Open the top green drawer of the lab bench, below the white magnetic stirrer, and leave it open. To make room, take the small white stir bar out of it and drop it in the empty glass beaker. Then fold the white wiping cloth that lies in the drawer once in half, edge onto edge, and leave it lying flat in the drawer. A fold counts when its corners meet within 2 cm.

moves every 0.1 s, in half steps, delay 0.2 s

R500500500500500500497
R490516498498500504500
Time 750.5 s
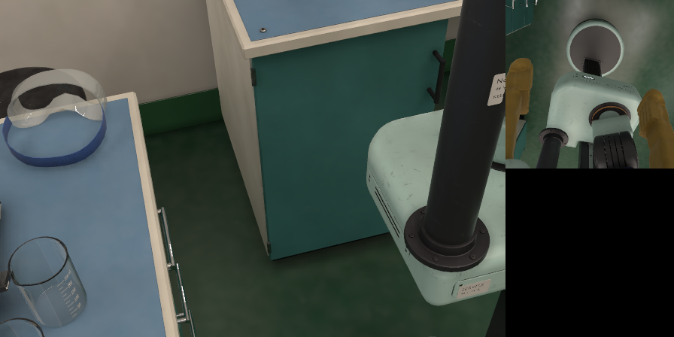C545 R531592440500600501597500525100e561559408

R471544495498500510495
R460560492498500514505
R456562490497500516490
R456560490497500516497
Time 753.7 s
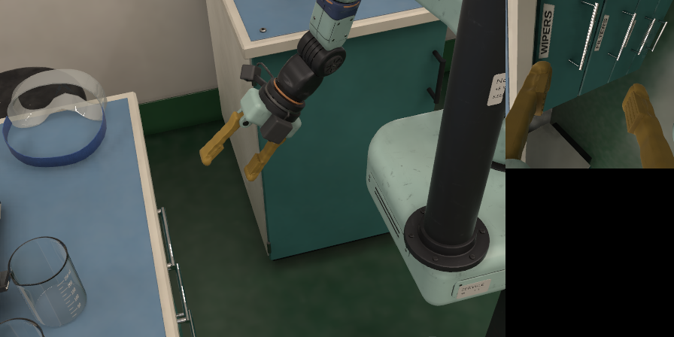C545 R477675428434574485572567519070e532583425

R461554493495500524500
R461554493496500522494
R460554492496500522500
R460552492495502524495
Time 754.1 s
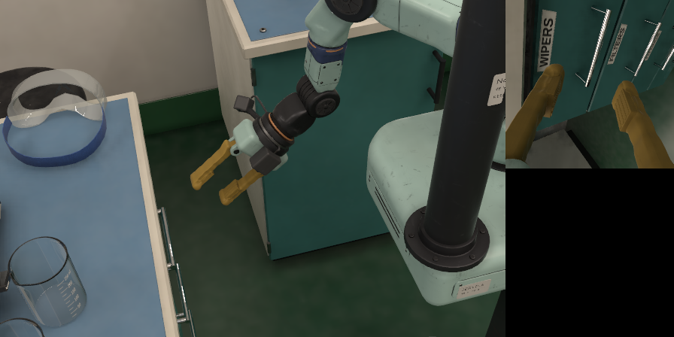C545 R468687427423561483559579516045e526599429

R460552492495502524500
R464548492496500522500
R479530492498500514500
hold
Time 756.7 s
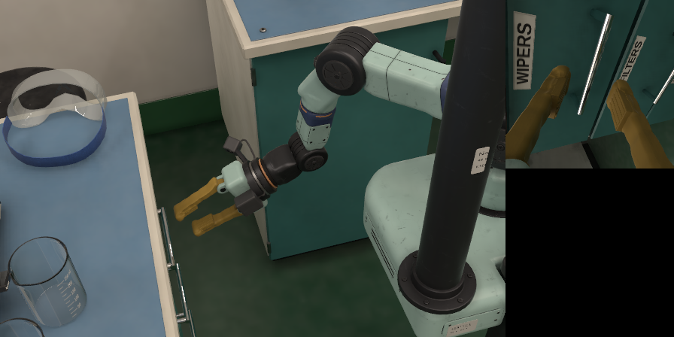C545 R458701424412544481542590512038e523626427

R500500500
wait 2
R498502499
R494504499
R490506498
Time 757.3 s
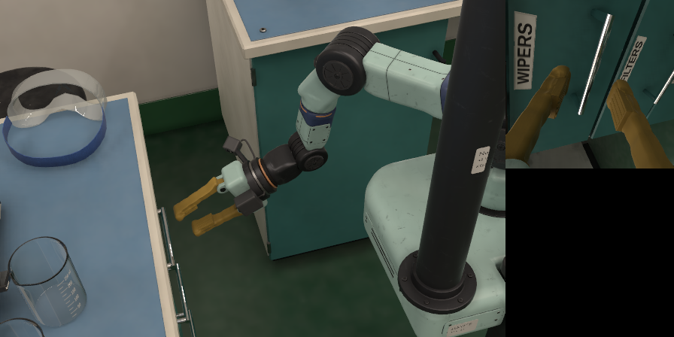C545 R458701424412543481542590512038e523627428

R490506498
R492506498
R492506498
R490506498
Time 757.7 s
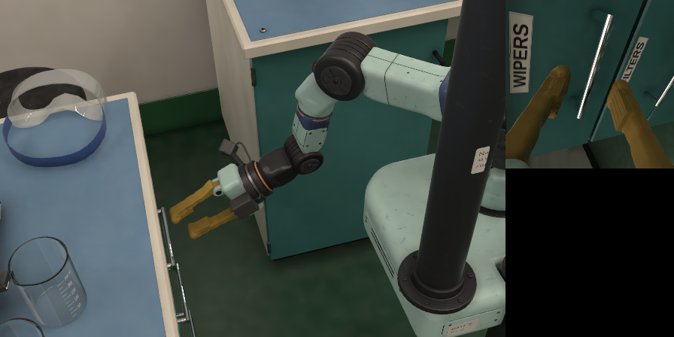C545 R456702424412543481542590512038e522628427

R490506498
R492506498
R491506500
R491506500
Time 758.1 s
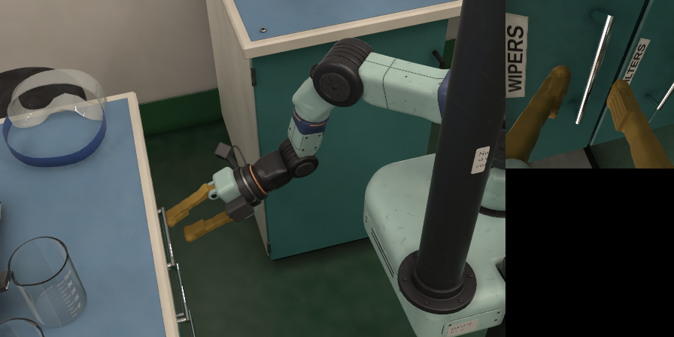C545 R454703423412543481542590512038e522630426

R490506498
R490504498
R490504498
R492506498
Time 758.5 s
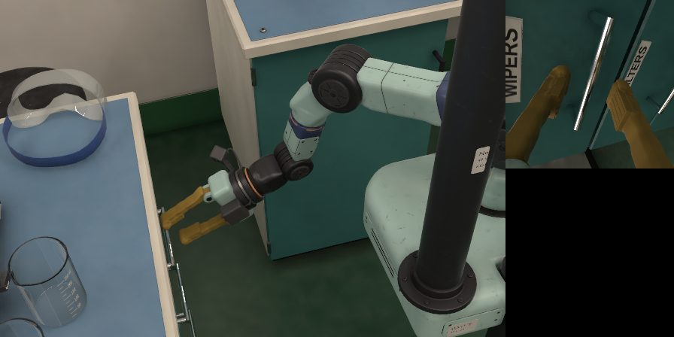C545 R452705423412543481542590512038e521632425

R492506498
R490506498
R490506498
R492506498
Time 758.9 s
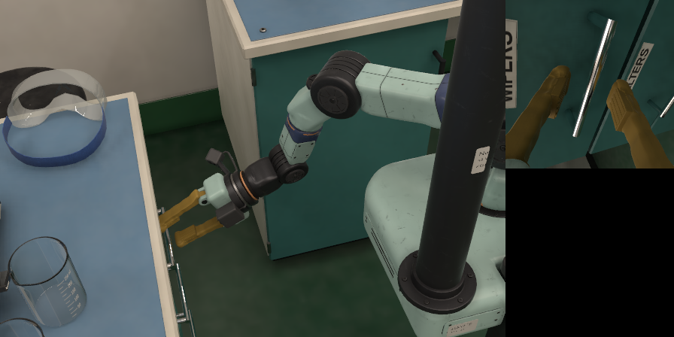C545 R450706423412543481542590512038e521634424

R492504498
R490504498
R490506498
R492506498
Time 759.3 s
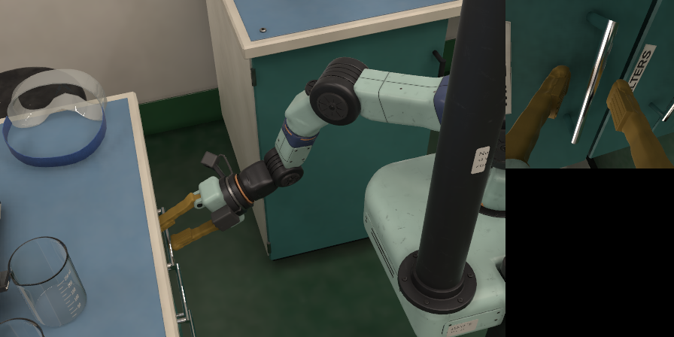C545 R447707422412543481542590512038e520636423

hold
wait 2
R500498500500500500462
hold
hold
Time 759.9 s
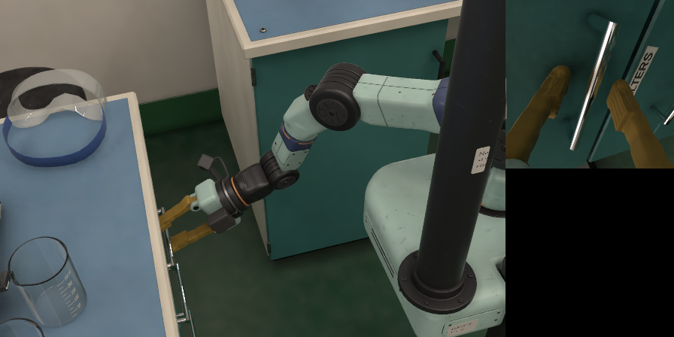C545 R446708422412543481542590512038e520638423

hold
hold
hold
R502498501500500500500
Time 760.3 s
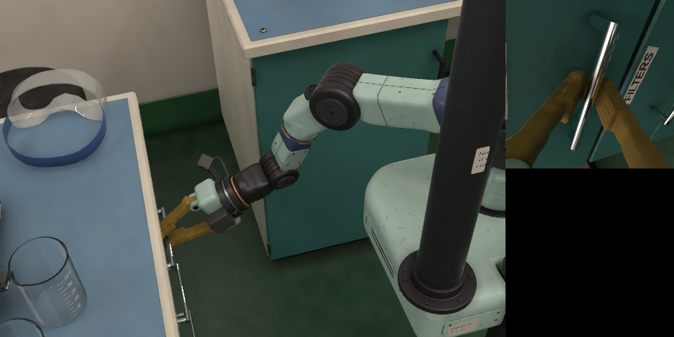C545 R446708422412544481542590512004e520637423

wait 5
R504498500
R508498502
R513498502
R516498503
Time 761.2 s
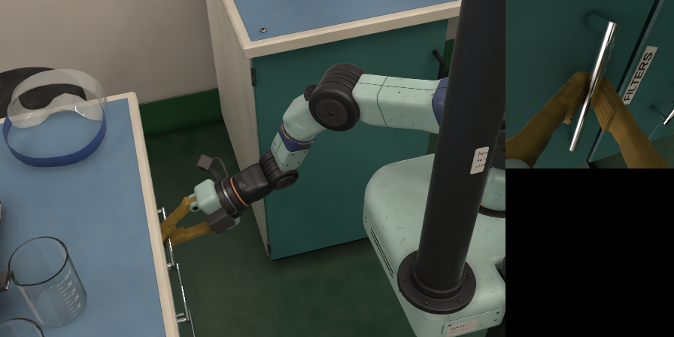C545 R446708422412544481542590512003e520638423

R516498503
R514498502
R512498503
R512498503
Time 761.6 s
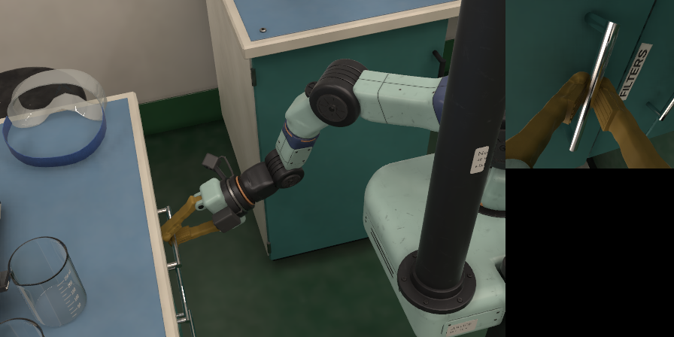C545 R449708422412544481542590512003e521636424

R512498503
R512498503
R512498503
R512498503
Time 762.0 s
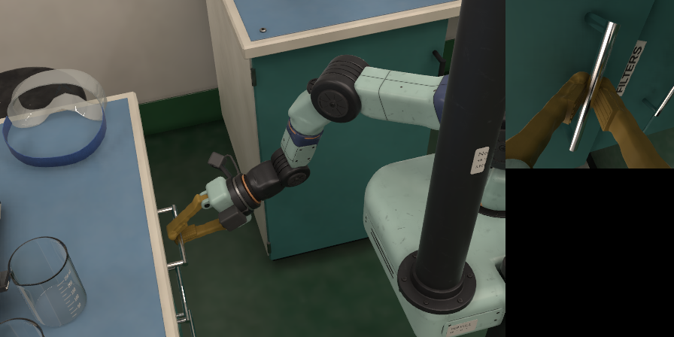C545 R451708423412544481542590512003e521636425

R514498502
R514498504
R512498503
R512498503
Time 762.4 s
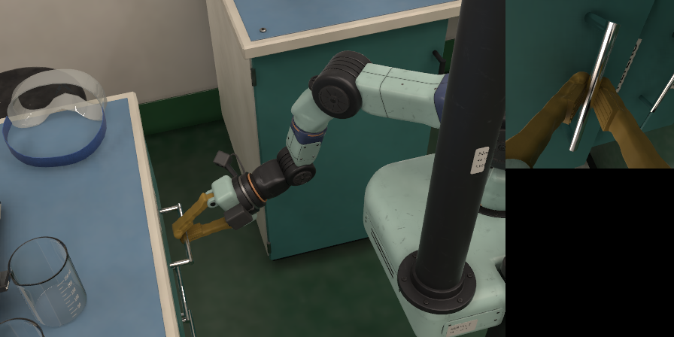C545 R453708423412544481542590512003e522635426

R512498503
R512498503
R512498503
R514498502
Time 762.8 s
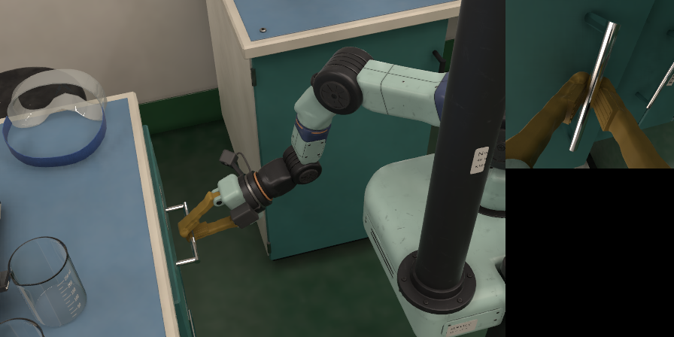C545 R456708424412544481542590512003e522634427

R514498502
R512498503
R512498503
R512498503
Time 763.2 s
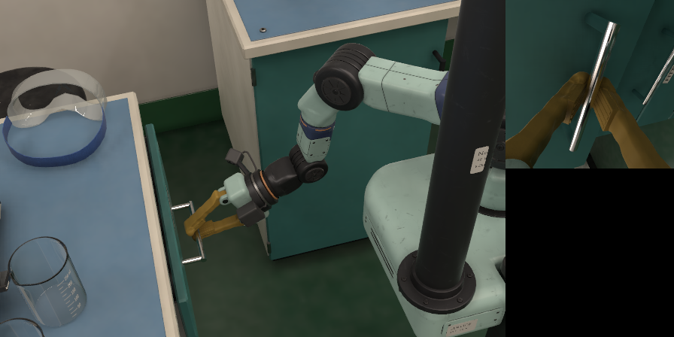C545 R458708425412544481542590512003e523633428

R512498503
R512498503
R514498504
R514498504
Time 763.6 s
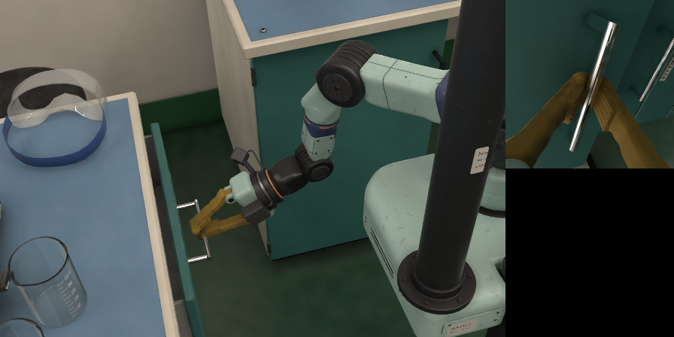C545 R461708425412544481542590512003e524633429

R514498504
R512498503
R512498503
R512498503
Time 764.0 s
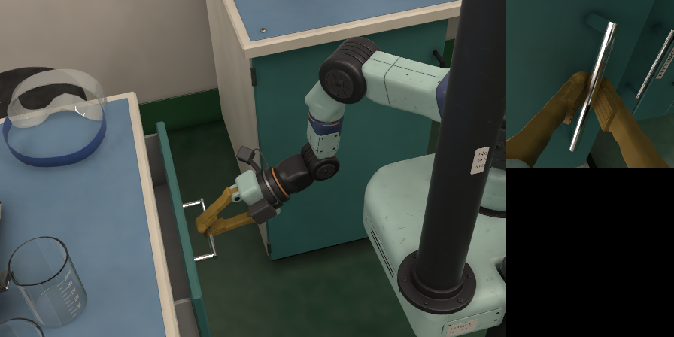C545 R463708426412544481542590512003e525632430

R514498504
R514498504
R512498503
R512498503
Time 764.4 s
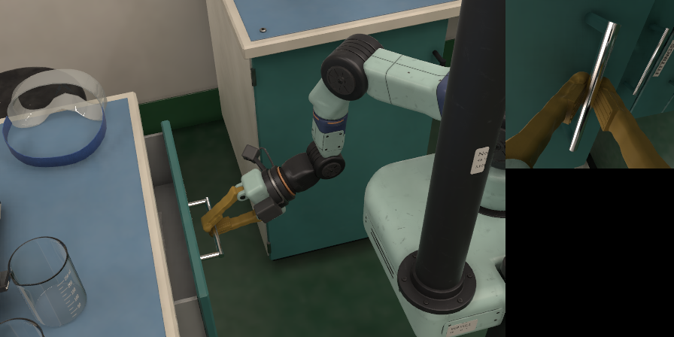C545 R465708426412544481542590512003e526632432

R514498504
R514498504
R512498503
R512498503
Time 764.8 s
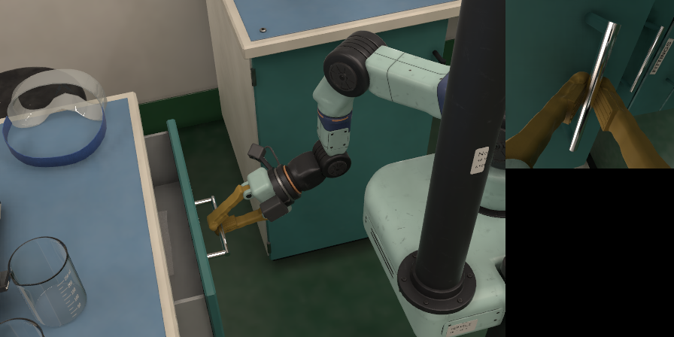C545 R468708427412544481542590512003e527632433

R512498503
R512498503
R512498503
R514498504
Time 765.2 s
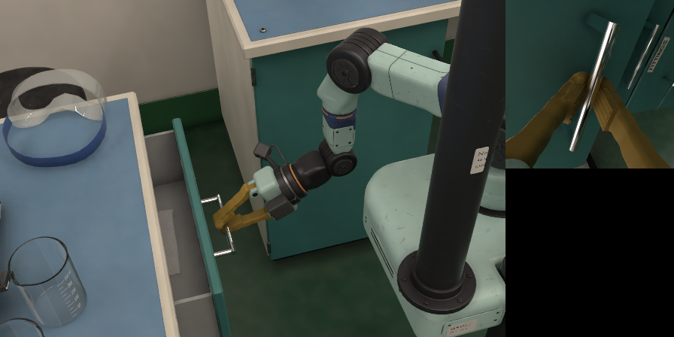C545 R470708427412544481542590512003e528631434

R514498504
R514498504
R512498503
R512498503
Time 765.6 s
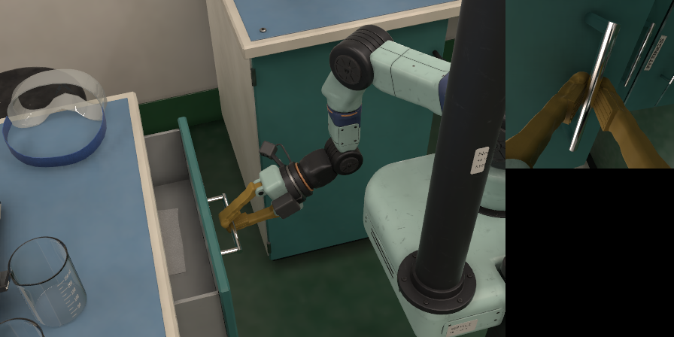C545 R473708428412544481542590512003e529631436

R512498503
R514498504
R514498504
R512498503
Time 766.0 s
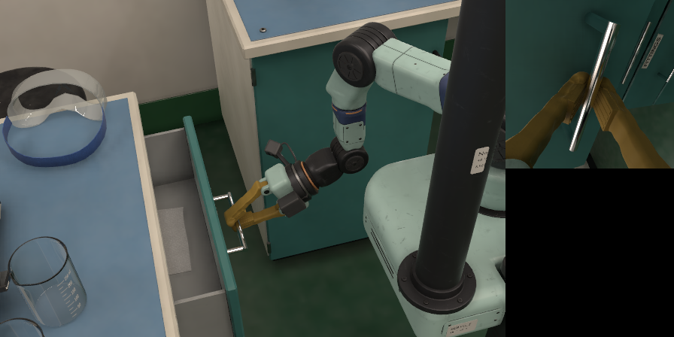C545 R475708429412544481542590512003e530631437

R512498503
R512498503
R514498504
R514498504
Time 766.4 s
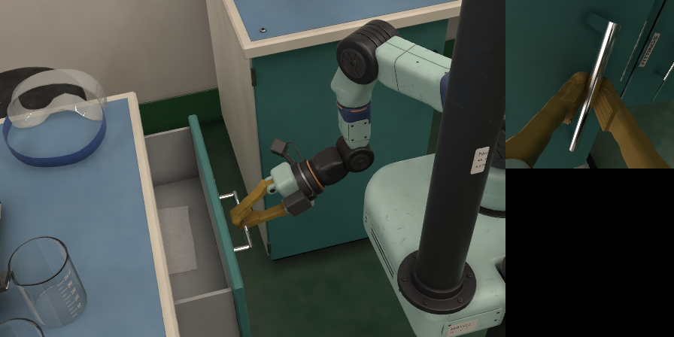C545 R478708429412544481542590512003e532631438

R514498504
R512498503
R512498503
R512498503
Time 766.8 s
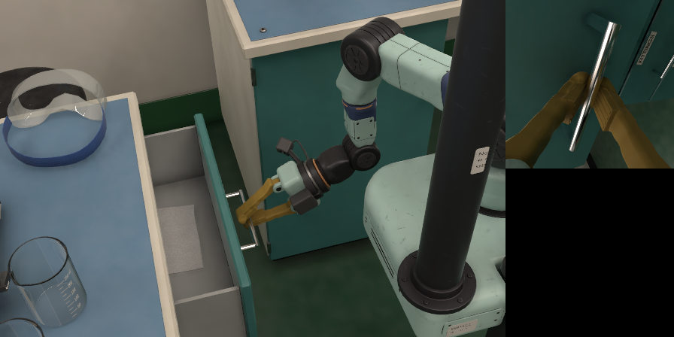C545 R480708430412544480542590512003e533631440

R514498504
R514498504
R514498504
R512498503
